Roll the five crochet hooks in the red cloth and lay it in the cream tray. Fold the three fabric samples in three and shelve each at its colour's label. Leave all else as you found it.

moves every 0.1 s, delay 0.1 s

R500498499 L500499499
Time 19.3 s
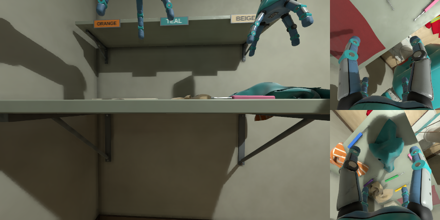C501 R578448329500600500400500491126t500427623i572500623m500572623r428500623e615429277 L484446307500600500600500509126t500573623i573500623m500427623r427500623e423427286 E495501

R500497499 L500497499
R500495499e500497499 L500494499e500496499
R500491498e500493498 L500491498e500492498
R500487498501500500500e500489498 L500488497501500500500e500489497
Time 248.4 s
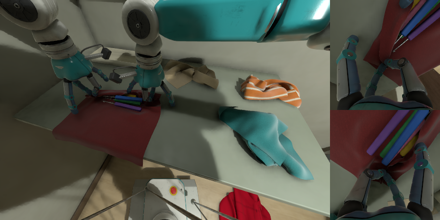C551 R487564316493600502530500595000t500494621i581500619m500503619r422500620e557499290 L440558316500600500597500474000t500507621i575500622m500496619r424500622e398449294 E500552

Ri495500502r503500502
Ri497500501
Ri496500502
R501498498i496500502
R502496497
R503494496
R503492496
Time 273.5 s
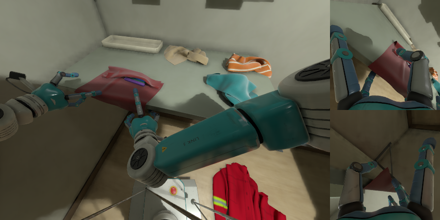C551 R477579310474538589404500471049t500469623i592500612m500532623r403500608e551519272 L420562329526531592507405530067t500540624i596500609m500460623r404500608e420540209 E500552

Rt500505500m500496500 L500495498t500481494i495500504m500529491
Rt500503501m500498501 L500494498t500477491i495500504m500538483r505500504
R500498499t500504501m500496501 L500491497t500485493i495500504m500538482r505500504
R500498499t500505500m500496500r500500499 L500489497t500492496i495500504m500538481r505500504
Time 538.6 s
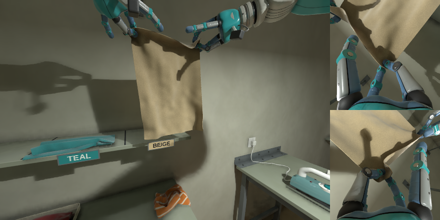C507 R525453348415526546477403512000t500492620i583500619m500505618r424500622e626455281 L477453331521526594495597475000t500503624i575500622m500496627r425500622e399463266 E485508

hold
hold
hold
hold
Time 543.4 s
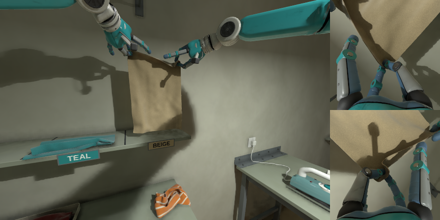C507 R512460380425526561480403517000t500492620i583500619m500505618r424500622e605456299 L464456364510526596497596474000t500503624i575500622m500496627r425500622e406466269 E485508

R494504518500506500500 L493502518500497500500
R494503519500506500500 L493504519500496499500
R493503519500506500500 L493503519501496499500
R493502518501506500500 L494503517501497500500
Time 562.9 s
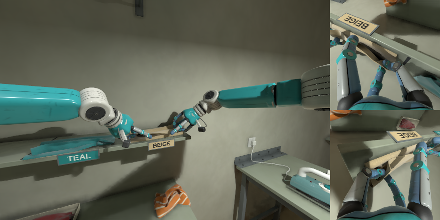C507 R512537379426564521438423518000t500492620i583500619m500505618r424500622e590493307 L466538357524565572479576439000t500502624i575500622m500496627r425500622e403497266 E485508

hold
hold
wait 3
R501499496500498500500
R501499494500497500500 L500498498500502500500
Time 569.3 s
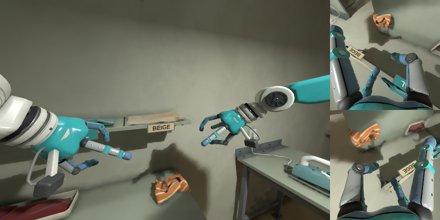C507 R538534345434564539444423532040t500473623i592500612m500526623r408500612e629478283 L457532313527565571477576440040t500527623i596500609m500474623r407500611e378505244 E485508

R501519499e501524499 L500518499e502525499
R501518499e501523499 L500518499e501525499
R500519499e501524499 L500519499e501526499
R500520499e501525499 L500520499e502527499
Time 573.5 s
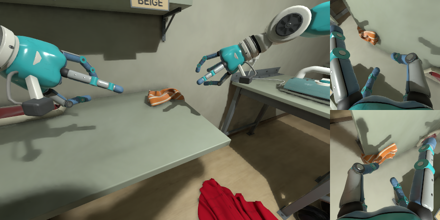C531 R534523350430563534444422529040t500473623i592500612m500526623r408500612e628476290 L453519313523565573481576438040t500527623i596500609m500474623r407500611e382508238 E482532

R518523519499496507500t500504499i504500497m500493498r497500497
R516524520499495507500t500502500m500499500r496500497
R511527519499494508500t500505498m500493498r497500497
R505529517499494509500t500499500i502500498m500501500r496500496
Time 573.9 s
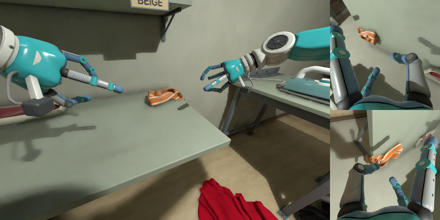C531 R541533358422556528450418527034t500476623i594500611m500523622r408500612e627489288 L453519313523565573481576438040t500527623i596500609m500474623r407500611e382508238 E482532

R499530517499495509500t500503499m500496499r497500498
R495529519499495508500t500498501m500502501r497500497
R493528520498495508500t500503499i499500500m500496499
R493527519498495507500t500500501i501500500m500502501r498500498
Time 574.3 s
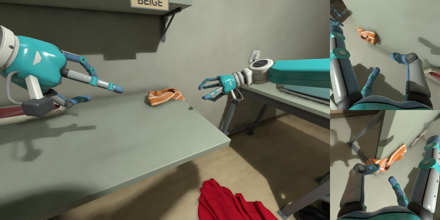C531 R541547366413546519459412525030t500477622i596500609m500521622r406500610e615506291 L453519313523565573481576438040t500527623i596500609m500474623r407500611e382508238 E482532

R494522516498496506500
R495515511498497504500 L500498499
R498507506
R500501502
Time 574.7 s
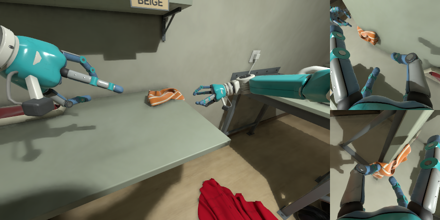C531 R538557373408537512467409526031t500477623i596500608m500522623r404500608e596512299 L453519313523565573481576438040t500527623i596500609m500474623r407500611e382508238 E482532

hold
hold
R500492500501502497500t500499500m500501500
R498484501502504494500t500498500m500502500
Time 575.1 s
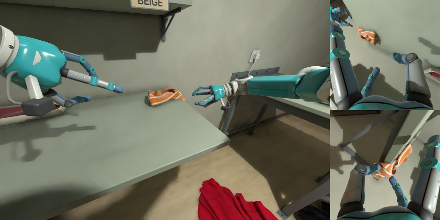C531 R537557374408537512466409526032t500477623i596500608m500522623r404500608e595511300 L452519313523565573481576438040t500527623i596500609m500474623r407500611e382508238 E482532

R496475502503506491500e530486494
R492471502503508489500t500498500m500503500e530478498
R489473502501509488500t500498500
R487479503500510487500t500498500m500503500
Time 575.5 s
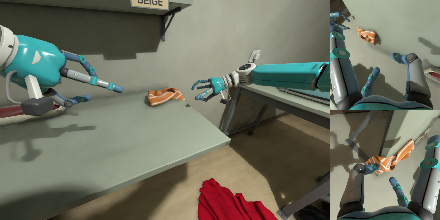C531 R535549375415548521457413526036t500475623i596500608m500524623r404500608e606506298 L452519313523565573481576438040t500527623i596500609m500474623r407500611e382508238 E482532

R485486503498510487500
R484490503496510488500t500498500
R484493503495511488500t500499500
R484494502495511489500t500498500m500501500
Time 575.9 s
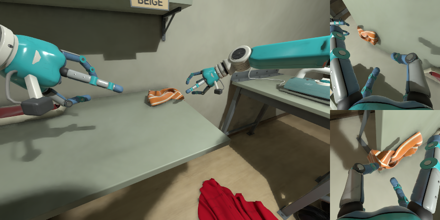C531 R529543377430564531446424535040t500473623i596500608m500527623r404500608e609493303 L452519313523565573481576438040t500527623i596500609m500474623r407500611e382508238 E482532

R484495502494511489500t500499500
R483495503494512489500t500499500m500502500
R481495504494513489500
R480496504494513490500t500499500
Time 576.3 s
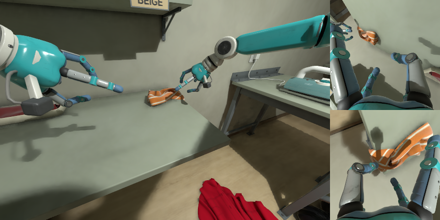C531 R523542378447577536441437550043t500472623i596500608m500528623r404500608e601484310 L452519313523565573481576438040t500527623i596500609m500474623r407500611e382508238 E482532

R478496507495512491500
R477498510496510492500
R481507512498506495500
R487517512
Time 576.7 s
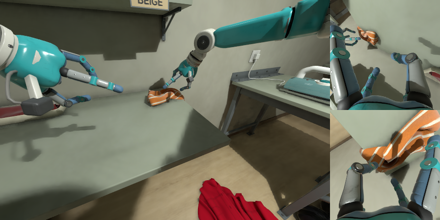C531 R514541382465586537443449565045t500471623i596500608m500529623r404500608e586481316 L452519313523565573481576438040t500527623i596500609m500474623r407500611e382508238 E482532

R493518509
R496513505e487507501
R498506502e494501501
R500501500
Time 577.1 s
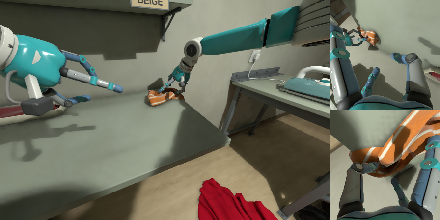C531 R509549386467587537444450566045t500471623i596500608m500529623r404500608e577485316 L452519313523565573481576438040t500527623i596500609m500474623r407500611e382508238 E482532

hold
hold
hold
R498499499t500505500m500495500
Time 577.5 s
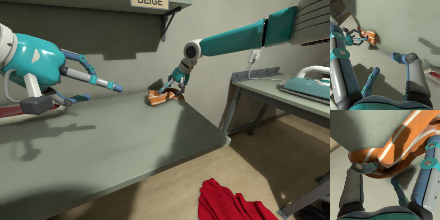C531 R509549386467587537444450566045t500471623i596500608m500529623r404500608e577485317 L452519313523565573481576438040t500527623i596500609m500474623r407500611e382507238 E482532

R497500499t500509500m500491500
R496499498t500512500m500488500
R496499498t500507497i499500501m500489496r501500501
Rt500518491i496500503m500474486r504500504
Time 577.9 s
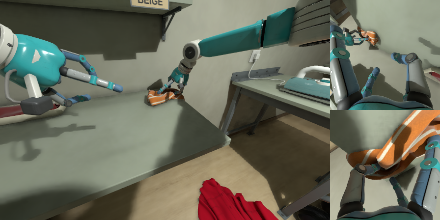C531 R508550386467587537444450566031t500479623i596500608m500522623r404500608e576485317 L452519313523565573481576438040t500527623i596500609m500474623r407500611e382508238 E482532

Rt500526483i495500504m500464474r505500504
Rt500524484i495500504m500469476r505500504
R500498499t500515490i495500504m500480485r505500504
Rt500516490i495500504r505500504
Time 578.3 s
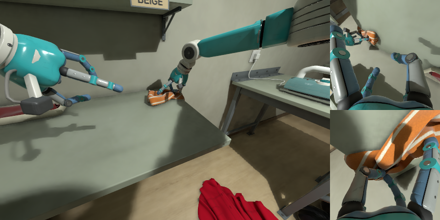C531 R508550386467587537444450566000t500492617i592500612m500504615r408500612e576485317 L452519313523565573481576438040t500527623i596500609m500474623r407500611e382508238 E482532

Rt500516489i494500504m500479484r506500504
Rt500518488i494500504m500478483r506500504
Rt500519487i494500504m500476482r506500504
Rt500520486i494500503m500476481r506500503
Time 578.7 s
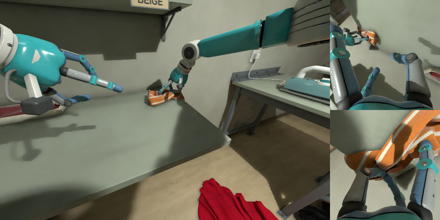C531 R508550386467587537444450566000t500492619i586500616m500504616r414500617e576485317 L452519313523565573481576438040t500527623i596500609m500474623r407500611e382508238 E482532

R500498500t500522485i494500503m500475480r505500503
Rt500523484i494500503m500474478
Rt500523483i495500502r504500502
R500498499t500523482i496500502m500472476r503500501
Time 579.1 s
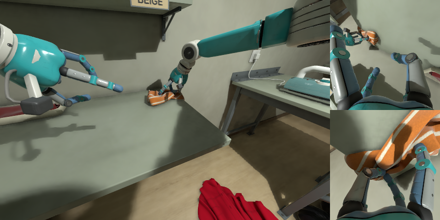C531 R508550386467587537444450566000t500493621i580500620m500504618r420500620e575485317 L452519313523565573481576438040t500527623i596500609m500474623r407500611e382508238 E482532

Rt500523481m500472475r502500501
R499496497r502500501
R498493495r502500501
R498489494
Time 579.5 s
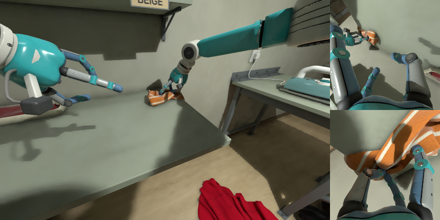C531 R507550385467587537444450566000t500493621i576500621m500504619r423500621e576485317 L452519313523565573481576438040t500527623i596500609m500474623r407500611e382508238 E482532

R497486492r501500500
R496485492
R496485492
R496486491
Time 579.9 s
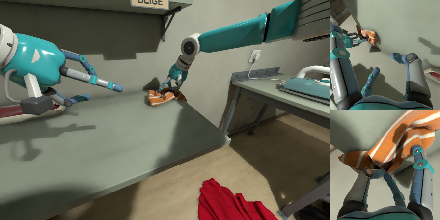C531 R506545383467587538444450566000t500493621i576500621m500504619r425500622e578482317 L452519313523565573481576438040t500527623i596500609m500474623r407500611e382508238 E482532

R496486490
R496487492
R497490494
hold
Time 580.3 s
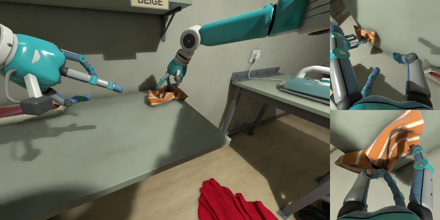C531 R504540379467587538444450566000t500493621i576500621m500504619r424500622e579480317 L452519313523565573481576438040t500527623i596500609m500474623r407500611e382508238 E482532

hold
hold
R500498499
hold
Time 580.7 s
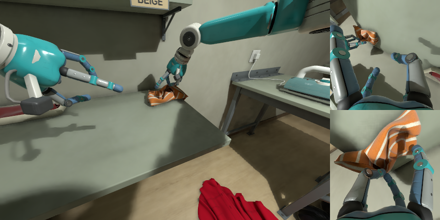C531 R504539378467587537444450566000t500493621i576500621m500504619r424500622e580479317 L452519313523565573481576438040t500527623i596500609m500474623r407500611e382508238 E482532

hold
hold
R499494495501499501500
R497491490502498502500
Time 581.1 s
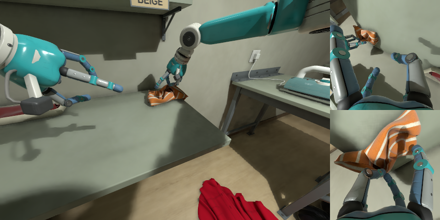C531 R504539378467587537444450566000t500493621i576500621m500504619r424500622e580479317 L452519313523565573481576438040t500527623i596500609m500474623r407500611e382508238 E482532

R496486484504497503500
R495484480504497504500
R495482478504496505500
R495481478505496505500
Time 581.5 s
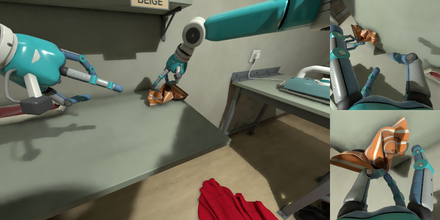C531 R502534372462583540443445561000t500493621i576500622m500504619r424500622e585478317 L452519313523565573481576438040t500527623i596500609m500474623r407500611e382508238 E482532

R495480478505496504500
R496479479504496504500e513491497
R497479480504496504500
R497478480504496504500
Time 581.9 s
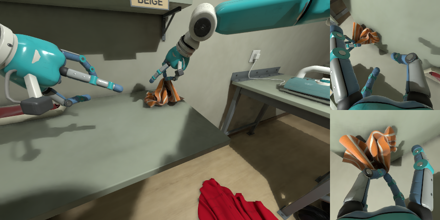C531 R499526363454578543444437554000t500493621i576500622m500504619r424500622e591475315 L452519313523565573481576438040t500527623i596500609m500474623r407500611e382508238 E482532

R498478481503496504500
R498477482503496504500
R498477482503496504500
R498477482503497504500
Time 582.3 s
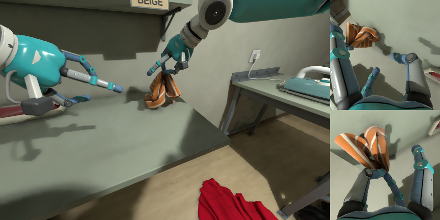C531 R498517355447572544445431547000t500493621i576500622m500504619r424500622e596473314 L452519313523565573481576438040t500527623i596500609m500474623r407500611e382508238 E482532

R498477482503497504500
R499476482503497504500
R499475482503496504500
R500476483503497503500
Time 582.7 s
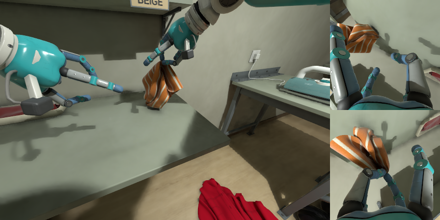C531 R497508348441567545447426541000t500493621i576500622m500504619r424500622e600470312 L452519313523565573481576438040t500527623i596500609m500474623r407500611e382508238 E482532

R500476484503497503500
R501475485503497503500e509488496
R501475485502497504500e507487496
R502475485502497504500
